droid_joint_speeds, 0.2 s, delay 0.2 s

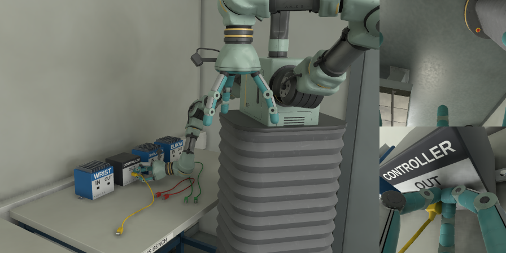R joints 36 56 -103 89 105 91 90, 481 -461 49, 93 -34 -17, -29 -36 -89, 1, tips 0 -9 143, 5 2 142, -4 11 144. L joints 8 121 9 119 -90 109 -96, 297 414 484, 0 0 -100, 0 -100 0, 142, tips 0 82 147, 71 -41 147, -71 -41 147. Torso joints 488. Base. Camera 537 1131 627, -19 -96 -22, -98 19 1

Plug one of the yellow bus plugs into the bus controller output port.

[-0.09, 0.02, 0.02, 0.16, -0.12, 0.20, -0.16, 0.94, 0.000, -0.014, 0.001, 0.012, 0.009, 0.005, -0.016, 0.012, 0.000, 0.06, -0.01, -0.03, 0.03, -0.01, 0.02, 0.00, 0.00, 0.000, 0.000, 0.000, 0.000, 0.000, 0.000, 0.000, 0.000, 0.000, 0.000, 0.001, 0.000, 0.00]
